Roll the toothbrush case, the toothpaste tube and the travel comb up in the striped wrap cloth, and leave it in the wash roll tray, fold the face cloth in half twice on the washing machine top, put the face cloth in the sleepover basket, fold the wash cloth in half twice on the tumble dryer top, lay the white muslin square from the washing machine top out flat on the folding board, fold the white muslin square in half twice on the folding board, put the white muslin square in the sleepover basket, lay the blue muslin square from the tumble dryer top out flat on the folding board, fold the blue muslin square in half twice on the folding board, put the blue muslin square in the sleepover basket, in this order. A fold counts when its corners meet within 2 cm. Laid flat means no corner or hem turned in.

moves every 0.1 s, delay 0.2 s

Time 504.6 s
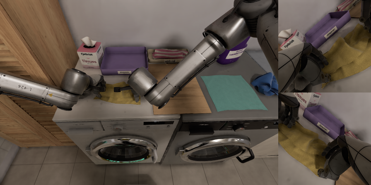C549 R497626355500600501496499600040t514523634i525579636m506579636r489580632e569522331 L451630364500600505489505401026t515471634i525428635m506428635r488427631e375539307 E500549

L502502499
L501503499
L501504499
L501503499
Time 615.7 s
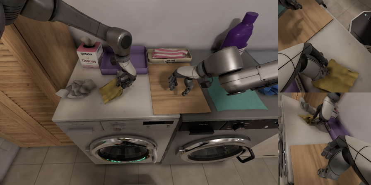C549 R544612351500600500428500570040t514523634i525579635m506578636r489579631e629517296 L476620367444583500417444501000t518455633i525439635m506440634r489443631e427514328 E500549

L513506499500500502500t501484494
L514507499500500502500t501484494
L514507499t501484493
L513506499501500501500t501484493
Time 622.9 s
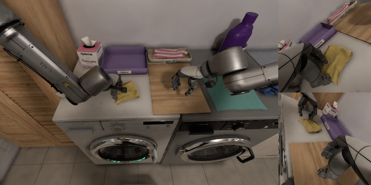C549 R548612351500600500429500570040t514523634i525579635m506578636r489579631e630516294 L473624356501600505492505400038t514476634i525423635m506422635r489421631e410509322 E500549

R500499499 L501503497501489500500e504514506
hold
hold
hold
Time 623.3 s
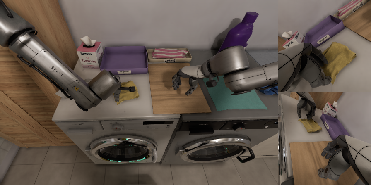C549 R548612352500600500429500570040t514523634i525579635m506578636r489579631e630515293 L474625355500600505511505401038t514476634i525423635m506422635r489421631e412516325 E500549

L500504500499501500500e498508502
L499509501e495514503
L498511502499500500500e494518503
L498510502499500500500e494517502
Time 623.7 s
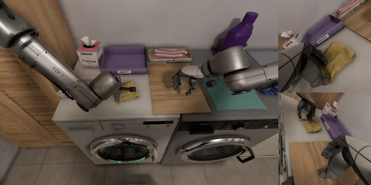C549 R548612352500600500429500570040t514523634i525579635m506578636r489579631e630516293 L474627356500600504511504401038t514476634i525423635m506422635r489421631e412517326 E500549

L498506500499500500500e497511501
L499502499e500505501
Le501502501
hold
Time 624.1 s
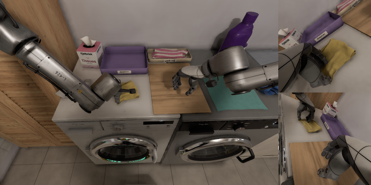C549 R549612351500600500429500570040t514523634i525579635m506578636r489579631e631516293 L473631356499600503511503401038t514476634i525423635m506422635r489421631e410523326 E500549

hold
L499501499
L499503499
L499504499
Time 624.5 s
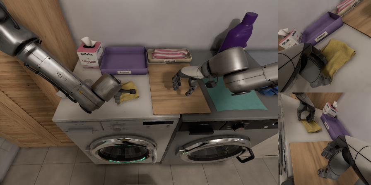C549 R549613351500600500429500570040t514523634i525579635m506578636r489579631e631516293 L473631356499600503511503401037t514476634i525423635m506422635r489421631e409523326 E500549

L499504499
hold
Lm500500501
L499503499
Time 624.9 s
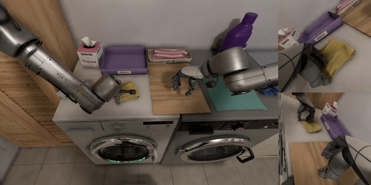C549 R549613352500600500429500570040t514523634i525579635m506578636r489579631e630516294 L473632357500600503511503401037t514476634i525423635m506422635r489421631e409524327 E500549

Li500499501
R499499499
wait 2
Lt500499500i500501500m500501500r500502500
L499502498t500497500i500502500r500505500
L499502498500500500500t501492499i500505499m500502500r500507500
L499503497t501485497i499509498m500504499
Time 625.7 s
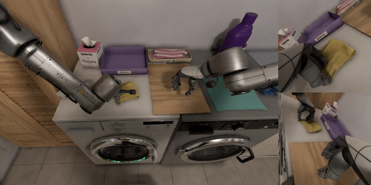C549 R548613352500600500429500570040t514523634i525579635m506578636r489579631e630516294 L473632357500600503511503401037t514476634i525423636m506423635r489423631e409524327 E500549

L499502497500500500500t501482495i499511497m500506498r500504500
L500502497t501485496i499510498m500506499r500503500
L500502497501500500500t500491498r500503500
Lt499495499i500504499m500503500r500503500
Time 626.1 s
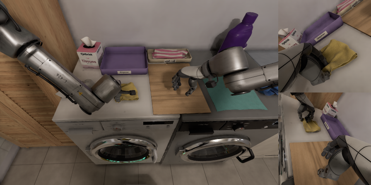C549 R548613351500600500429500570040t514523634i525579635m506578636r489579631e630516293 L473632356499600504511504401013t517460631i524433633m506429634r489429632e409525327 E500549

L499501497t499498500i500503500m500503500r500504500
L499502497t498502502i500501501m500501501
L499502498t498505502i500500501r500503500
Lt498505502m500500501r500502500
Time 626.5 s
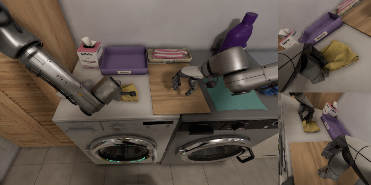C549 R548613351500600500429500570040t514523634i525579635m506578636r489579631e630516293 L474632356499600505511505401006t518456630i524436633m506433633r489434632e409525327 E500549

Lt499505501i501500501m500501501r500503500
Lt499504501i501499501m500500501
Lt499504501
Li500498501
Lt499503501
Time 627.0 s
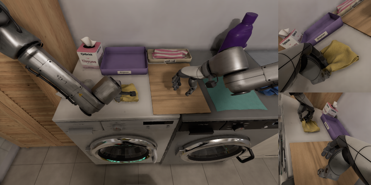C549 R548613352500600500429500570040t514523634i525579635m506578636r489579631e630516294 L473632356499600505511505401011t517462633i524436634m506433634r489438632e409525327 E500549

Li500498501
L499499499500500500500
Lt499504501i501497501m500499501r500498500
L499498499i501497501r500496500e495506499
L500494498t499505500i500493500m500495500r500491500e491505498
L499489498t500501500i500498500m500499500r500495500e492500497
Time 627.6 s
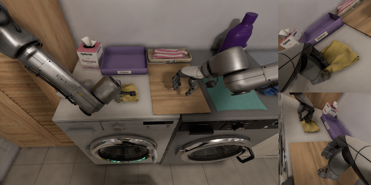C549 R548613352500600500429500570040t514523634i525579635m506578636r489579631e630516293 L473631356499600505511506401016t516466634i525435635m506433635r489437631e409525327 E500549

L499485499t499503500i500496500m500497500r500494500e495494497
L499485499t499505500i500494500m500495500r500493500e497491497
L500489499t499507500i500493500m500493500r500493500e499493498
Le500498499
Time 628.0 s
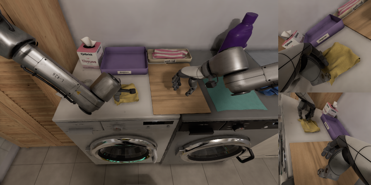C549 R548613351500600500429500570040t514523634i525579635m506578636r489579631e631516293 L473627356499600505511505401024t515469634i525430635m506429635r489429631e406525326 E500549

hold
hold
L495498499500507500500
L492497499501515500500
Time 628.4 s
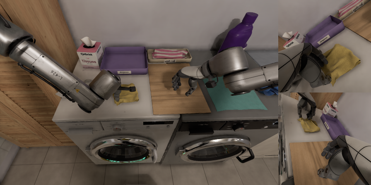C549 R548613351500600500429500570040t514523634i525579635m506578636r489579631e631516293 L474625356499600505511505401036t514475634i525424635m506423635r489423632e405523325 E500549

L490496500501518499500
L490496500501519499500e468503484
L490496500501519499500e466508482
L490496500501518499500
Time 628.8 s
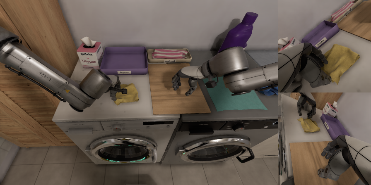C549 R548613351500600500429500570040t514523634i525579635m506578636r489579631e631516293 L471624356501600506490506401036t514475634i525424635m506423635r489423632e398523321 E500549

L490496501501518499500
L491496501501519499500
L490496500501519499500
L490496500501518499500
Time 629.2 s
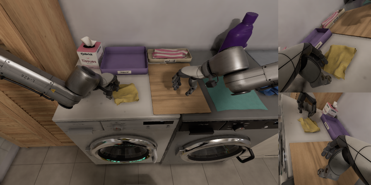C549 R549612351500600500429500570040t514523634i525579635m506578636r489579631e631516293 L468622356503600507464508407036t514475634i525424635m506423635r489423632e386524314 E500549

L491497501502518498500
L493499501502518497500
L493500502502518497500
L493501503502518497500
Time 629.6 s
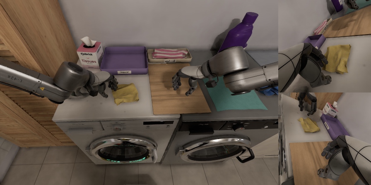C549 R549612351500600500429500570040t514523634i525579635m506578636r489579631e631516293 L464621357506599508441511420036t514475634i525424635m506423635r489423632e378524308 E500549

L494501503502518497500
L494502502502518497500
L494501502502518497500
L494501503502517497500
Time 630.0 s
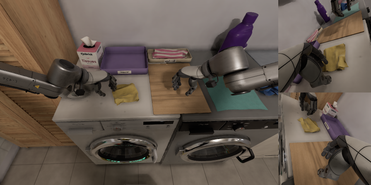C549 R549612351500600500429500570040t514523634i525579635m506578636r489579631e631516293 L462622358512599509422515439036t514475634i525424635m506423635r489423632e372528303 E500549

L497500502501510497500
L499500500
L500499499500500500500
hold
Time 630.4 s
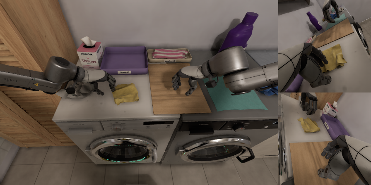C549 R549612351500600500429500570040t514523634i525579635m506578636r489579631e631516293 L461622359518598508413519455036t514475634i525424635m506423635r489423632e369534301 E500549

hold
hold
hold
L498499500503495496500t500499500i500501500r500502500
L495500501505490493500t500494499i500503499m500502499r500503500
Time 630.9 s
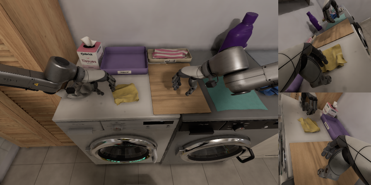C549 R549612351500600500429500570040t514523634i525579635m506578636r489579631e631516293 L461622359517598508413519455036t514475634i525424635m506423635r489423632e369534301 E500549

L491501501506488492500t500499500i500501500m500501500r500502500
L492500501507488492500t500497500i500504500m500504500r500504500
L492500502507487493500t500498501m500504501
L493501502507487492500i500504500m500505500r500504500e488540477
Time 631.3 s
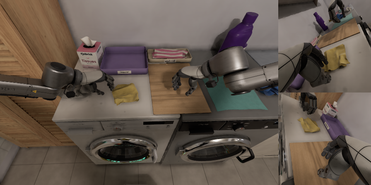C549 R549612351500600500429500570040t514523634i525579635m506578636r489579631e631516293 L459622360523596516420528447031t515472634i525426635m506424635r489425632e363543294 E500549

L493501502507487492500t501496500i500503500m500504500e491541477
L494501502507487492500t500495499i500503500m500502500r500503500
L495503501508488492500t500499500i500501500
L497505500509488493500t500498500i500503500m500503500r500502500
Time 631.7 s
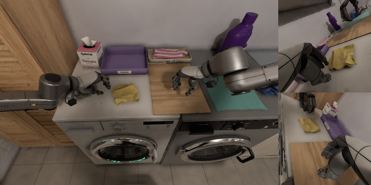C549 R549613352500600500429500570040t514523634i525579635m506578636r489579631e631516293 L456622362529591529434541437024t515470634i525430635m506430635r489430632e357559284 E500549

L497507499510488493500t500497499m500502499
L499508499511489494500t500499500i500501500m500501500r500502500
L499509499511489494500
L499508499510489493500t500497499i500502499m500501500r500502500
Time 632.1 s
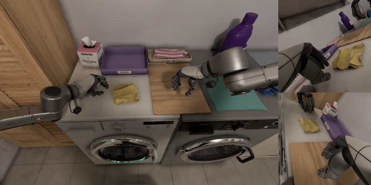C549 R549613352500600500429500570040t514523634i525579635m506578636r489579631e631516294 L455624363532583545450555433018t516466634i525433635m506432635r489432631e357578274 E500549

L499508499510489493500t500500501i500501500m500501500
L499508499510489494500t500500501
L499506498507492497500t500495499i499502500m500502500
L499502499503497499500t500499500i500501500m500501500
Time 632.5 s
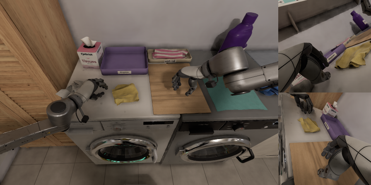C549 R549613352500600500429500570040t514523634i525579635m506578636r489579631e631516294 L454627364531573561466568435015t516465634i525434635m506433635r489434631e362599263 E500549

Lt500496499e501501502
Lt500492498i500503499m500502499
Lt500499500i500499500m501500500
Lt500497499i500502499m500502499
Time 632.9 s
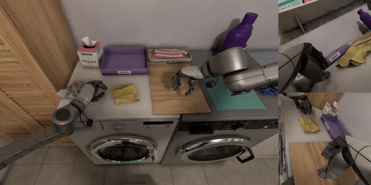C549 R549613352500600500429500570040t514523634i525579635m506578636r489579631e631516294 L453628364529568567472573438012t516463634i525435635m506434635r489435631e366607258 E500549

Lt499505502i500499501m500500501
L501499499t499504501
L501499499
hold
hold
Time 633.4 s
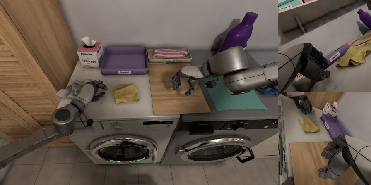C549 R549612352500600500429500570040t514523634i525579635m506578636r489579631e631516294 L454628364529568567472573438011t516462634i525435635m506435635r489435631e366607258 E500549

L505493498495497501500t500502500i500498500m500498500r500498500
L508490497490494502500m500499500
L509490496487492504500t499504500i500496500m500496500r500496500
L510491495487492505500t500501500i500499500m500499500r500499500
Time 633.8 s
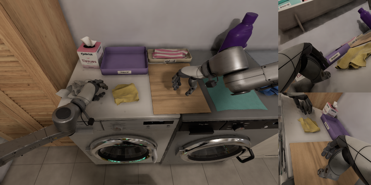C549 R549612352500600500429500570040t514523634i525579635m506578636r489579631e631516294 L455626364527571565474570434014t516464634i525434635m506434636r489434631e366605261 E500549

L510490495487493505500t499504500i500496500m500496500r500496500
L510489495487493504500t500501500i500499500m500499500r500499500e508483534
L510490496487493504500t499504500i500496500m500496500r500496500
L511492496487492504500t499504500i500496500m500496500r500496500
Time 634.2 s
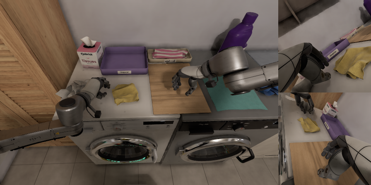C549 R549612352500600500429500570040t514523634i525579635m506578636r489579631e631516294 L458624362516584552478555419021t516468634i525431635m506431636r489430631e365596274 E500549

L513496496487492503500
L514498496488491502500
L515500496488491501500
L515501495488491501500
